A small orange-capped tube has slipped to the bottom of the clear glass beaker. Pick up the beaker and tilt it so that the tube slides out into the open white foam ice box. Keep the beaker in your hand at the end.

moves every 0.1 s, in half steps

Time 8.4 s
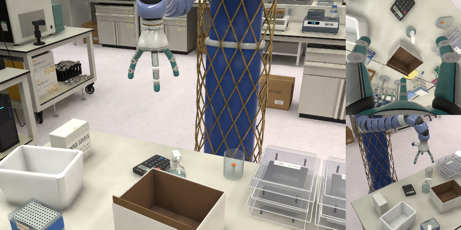C525 R485590507500600500592500460142t500418647i571541647m429541647e486524573

R504498503
R509500500499504498500
R516500496499508494500
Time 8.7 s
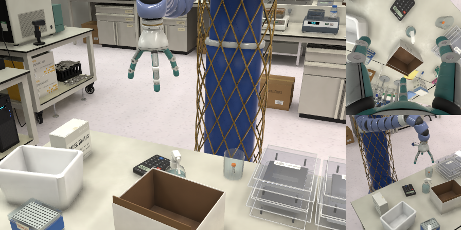C525 R485590507500600500592500460142t500418647i571541647m429541647e486525573

R533502490498520487500
R552502483498532479500
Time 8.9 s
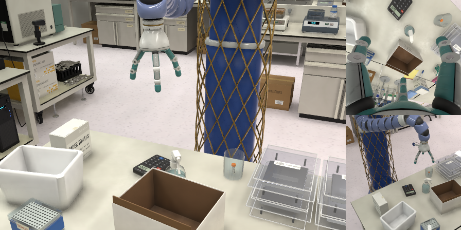C525 R487590506503600500590497456142t500418647i571541647m429541647e486525572

R570506479498548470500
R581508478499558462500
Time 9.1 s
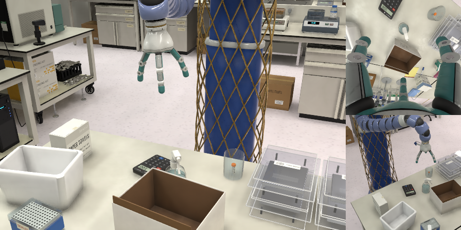C525 R492591504511599498583490445142t500418647i571541647m429541647e486527571

R583512483502562459500
R577516488504560458500
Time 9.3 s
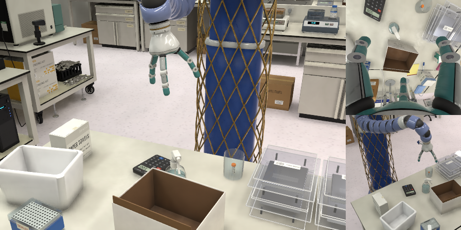C525 R499591502522598495570481431142t500418647i571541647m429541647e485532571

R572518496505558457500
R567520504508554458500
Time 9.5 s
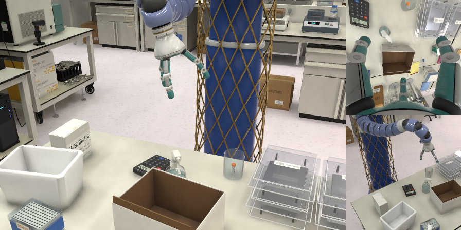C525 R506593501532594492555475420142t500418647i571541647m429541647e483540571

R564524511511552459500
R556526514509548460500e467604528
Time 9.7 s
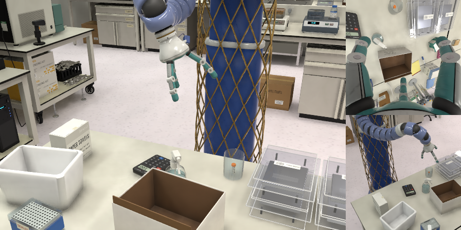C525 R511595502541590489538472412142t500418647i571541647m429541647e481550572

R552530519511546459500e472610534
R547532526511544459500
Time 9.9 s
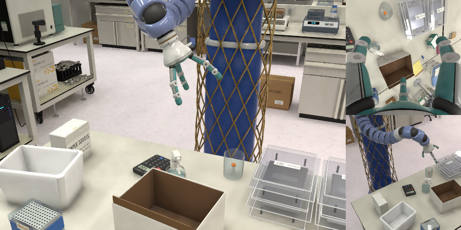C525 R514596502547587486527471408142t500418647i571541647m429541647e479558575

R544534530512540461500
R539540534513536462500
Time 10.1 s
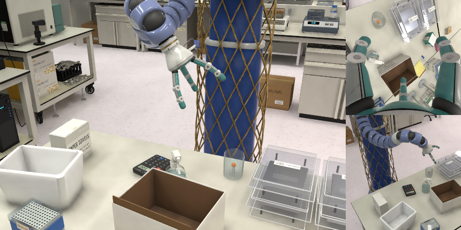C525 R519599504555582482511472405142t500418647i571541647m429541647e478569578

R536540536512534465500
R530546538512532465500
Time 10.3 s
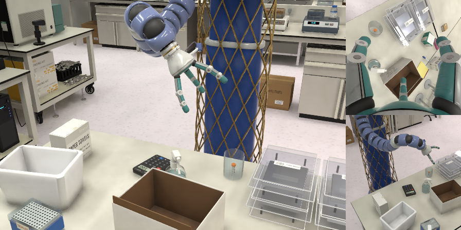C525 R522603507562575478495476403142t500418647i571541647m429541647e478579582

R530548541512530465500
R526550543513528467500
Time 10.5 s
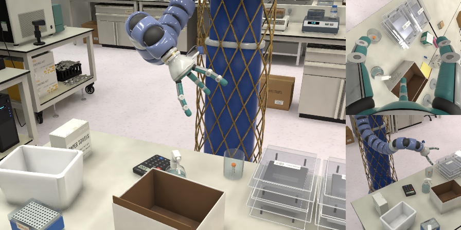C525 R525607511567569474484480403142t500418647i571541647m429541647e480589586

R522558545511526468500
R519564547510526470500
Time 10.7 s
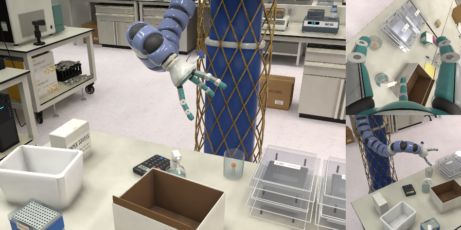C525 R527611514571564471474485405142t500418647i571541647m429541647e482599591

R518572549510524470500
R518586554508522471500e497640575
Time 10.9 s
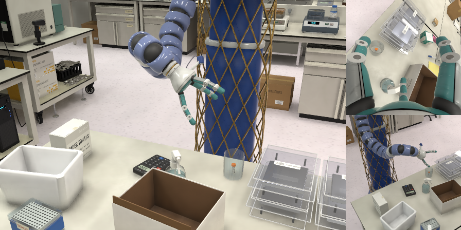C525 R528617518574559467466490407142t500418647i571541647m429541647e485609597

R516598555508522471500e482644585
R517618556505522475500e471650599
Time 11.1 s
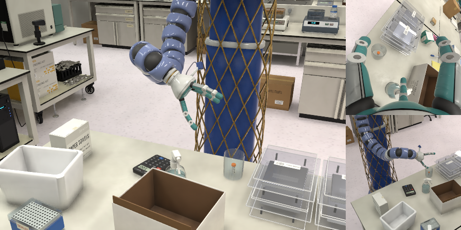C525 R529623521576554464460494408142t500418647i571541647m429541647e485618602

R521640564505522475500e485656617
R523654560501518479500e505646618
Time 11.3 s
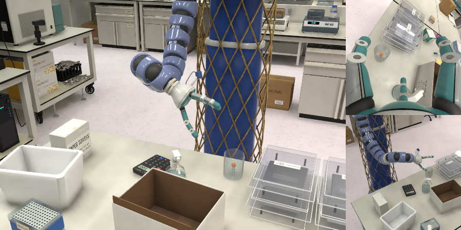C525 R530633525577549459454499411142t500418647i571541647m429541647e483631611

R521660546499516485500
R518648527496514491500
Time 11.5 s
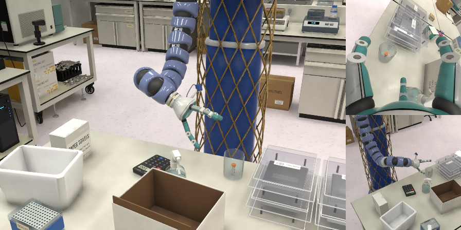C525 R531647530578545456450502414142t500418647i571541647m429541647e485642620

R516638514496510496500
R513610507496508500500
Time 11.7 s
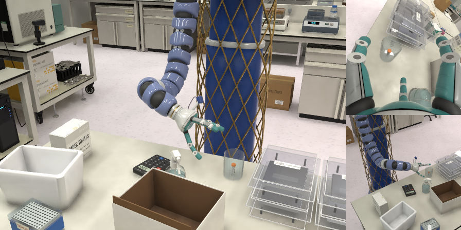C525 R533659531577543453447502415142t500418647i571541647m429541647e488650626

R511580504
R507544501
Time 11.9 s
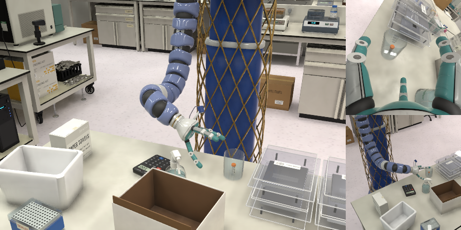C525 R533667531576542451446501416142t500418647i571541647m429541647e489654629

hold
hold
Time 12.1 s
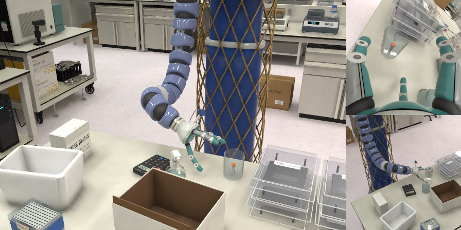C525 R534669531576543451445501416142t500418647i571541647m429541647e490655630

R503500501
hold
hold
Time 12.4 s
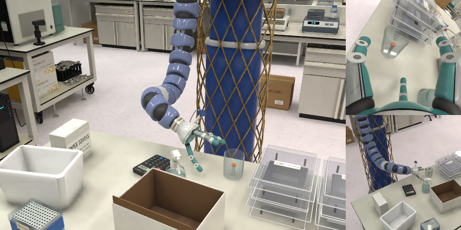C525 R534670531576543451445500416142t500418647i571541647m429541647e490655630

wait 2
R505496502
hold
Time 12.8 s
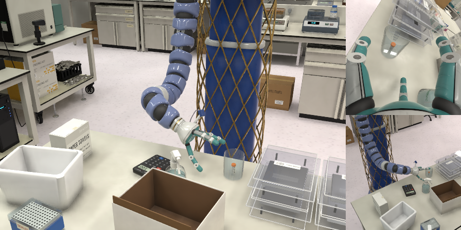C525 R534669531576543451445500416142t500418647i571541647m429541647e490655630

hold
hold
Rt500496498i497498500m503498500
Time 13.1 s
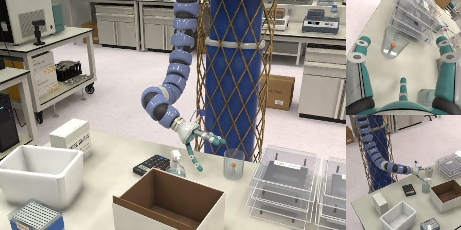C525 R534669531576543451445500416142t500418647i571541647m429541647e490655630

Rt500494497i494497501m506497501
Ri480489506m520489506
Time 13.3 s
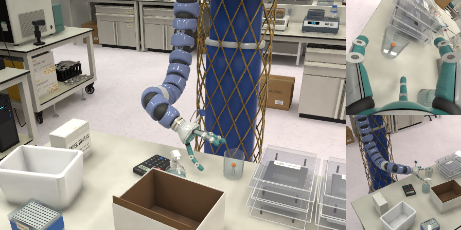C525 R534669531576543451445500416142t500414644i566538648m434538648e490655630

Ri480489505m520489505
Ri480488503m520488503
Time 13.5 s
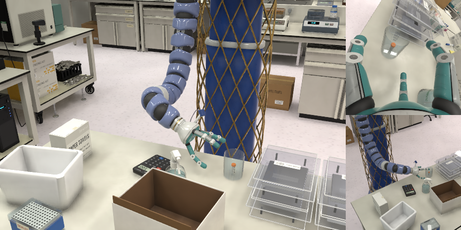C525 R534669531576543451445500416122t500412644i552530652m448530652e490655630

Ri486492501m514492501
Ri489494499m511494499
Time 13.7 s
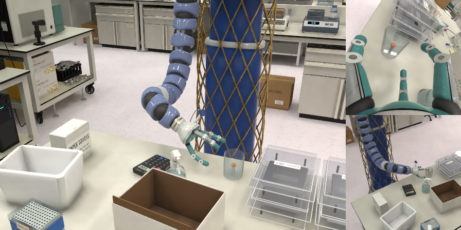C525 R534669531576543451445500416109t500412644i543525652m457525652e490655630

Ri492495498m508495498
Ri493496498m506496498
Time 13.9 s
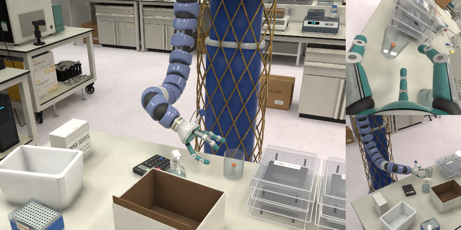C525 R534669531576543451445500416101t500412644i538522651m462522651e490655630

Ri494496497m506496497
Rt500498500i494496497m506496497
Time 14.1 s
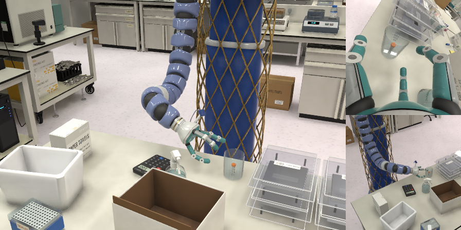C525 R534669531576543451445500416095t500412644i534519649m466519649e490655630

Ri494497497m506497497
Rt500498499i497498498
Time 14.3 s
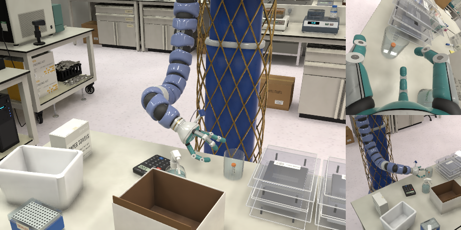C525 R534669531576543451445500416092t500410644i531518647m469518647e490655630

Rt500498499
R508502498t500497499
R514508493
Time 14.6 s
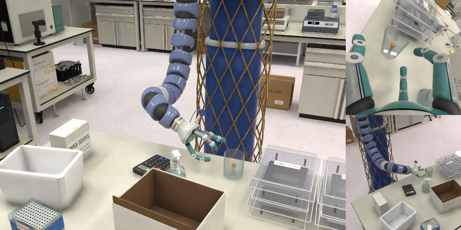C525 R534669531576543451445500416091t500408643i530517646m470517647e490655630

R526518485t500498499
R538530474
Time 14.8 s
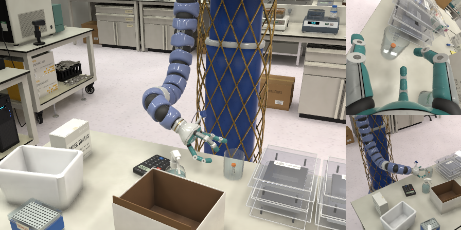C525 R536671530576543451446501416092t500407642i530517646m470517647e492655629

R548536467498502501500
R553540467
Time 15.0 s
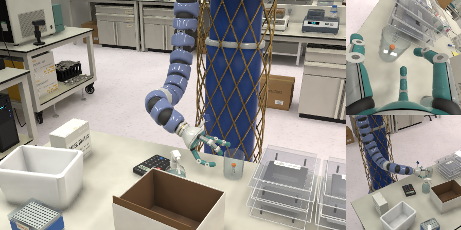C525 R539674527576543451446500416092t500406642i530517646m470517647e494655627

R553536471
R547530477
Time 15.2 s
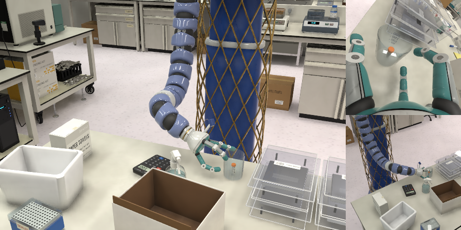C525 R544677524576542451445500416092t500406642i530517646m470517647e497656625

R536522482
R526516489
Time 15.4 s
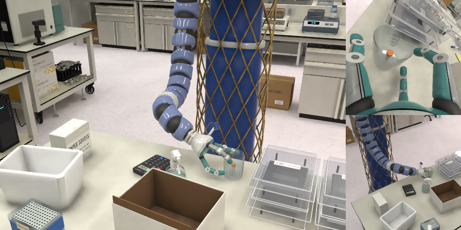C525 R547679522576542450445500416092t500406642i530517646m470517647e499656624

R518510496500500500500
R511504499
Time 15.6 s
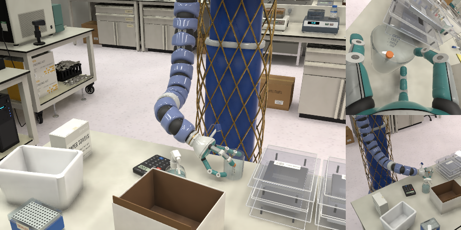C525 R548680522576542450445500416092t500406642i530517646m470517647e500656623

hold
hold
Rt500505502i497498501m504497500
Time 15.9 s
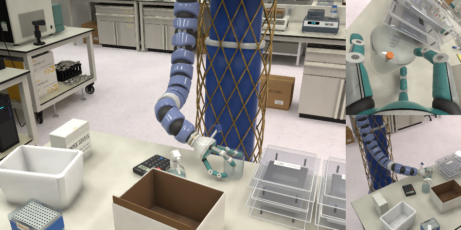C525 R549680522576542450445500416092t500406642i530517646m470517647e501656623

Rm503498501
Rt500513506i497498501m503498501
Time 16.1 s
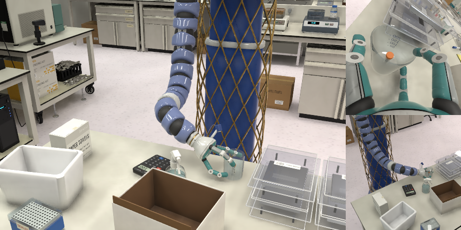C525 R549680522576542450445500416086t500410643i528516647m473516647e501656623

Rt500513506i496498501m503498501
Rt500513505i496498500m504498500
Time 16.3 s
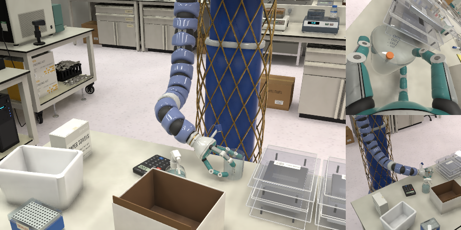C525 R549680522576542450445500416078t500419647i526515648m474515648e501656623

Rt500514504i495498500m505497500
Rt500514504i495497500m505497500
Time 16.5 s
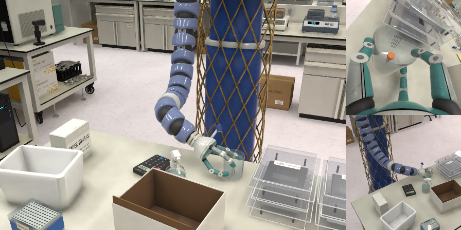C525 R549680522576542450445500416070t500426650i524514648m476514648e501656623

Rt500514503i495497499m505497499
Rt500515503i494495499m505495499
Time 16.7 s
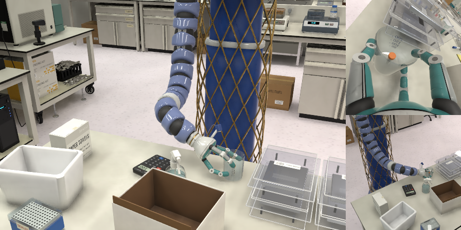C525 R549680522576542450445500416069t500429651i524515649m477515649e501656623

Rt500515502i495494498m505494498
Rt500516502
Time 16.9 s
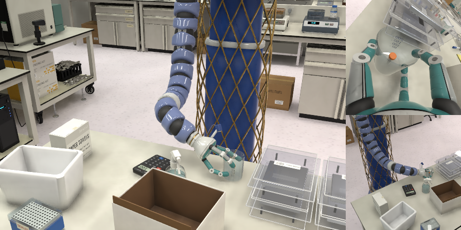C525 R549680522576542450445500416067t500432651i523516649m477516649e501656623

Rt500516502m504493498
hold
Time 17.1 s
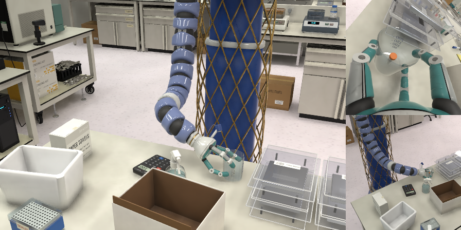C525 R549680522576542450445500416067t500434651i524518649m478518649e501656623

hold
R503488501
R501472502
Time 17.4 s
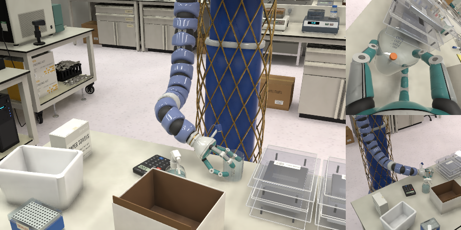C525 R549680522576542450445500416067t500434651i523518649m477518649e501656623

R498444501
R494418501
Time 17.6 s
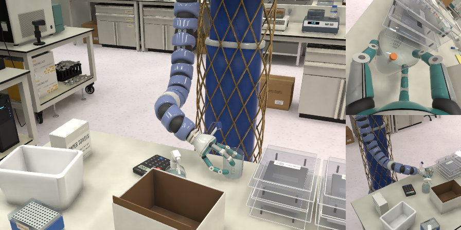C525 R549677522576542450445500416066t500434651i523518649m477518649e500655623

R487392500e479462486
R476374501e470452479
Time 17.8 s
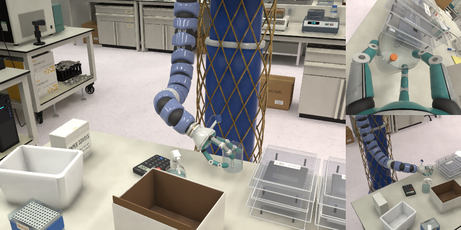C525 R548668522575543450445500417066t500434651i523518649m477518649e499652622

R463368503e459446476
R454370503
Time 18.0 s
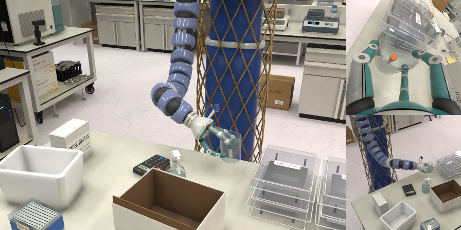C525 R545658522575543450445500417066t500434651i523518649m477518649e497648620

R445380501
R445398501
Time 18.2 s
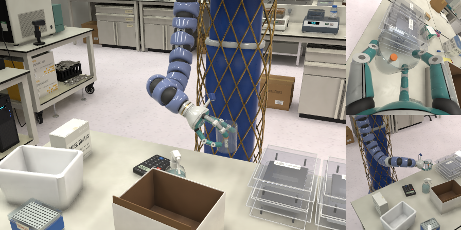C525 R541650522575543450445500417066t500434651i523518649m477518649e493643618

R453424499
R466448499
